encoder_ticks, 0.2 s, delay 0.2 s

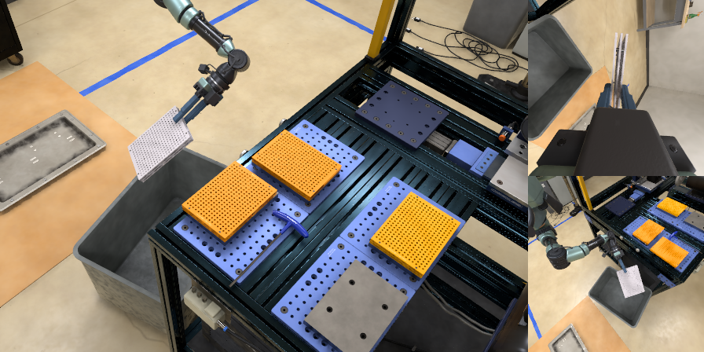R joints 55 103 -106 108 48 -95 37, 556 -195 921, 40 -71 -58, 14 -58 80, 18. Torso joints 478. Camera 1616 -113 1966, -63 11 -77, 8 99 7
2673,3217,843,3282,2592,969,2468,18,478

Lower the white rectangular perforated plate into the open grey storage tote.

2711,3116,768,3225,2521,1044,2489,0,478
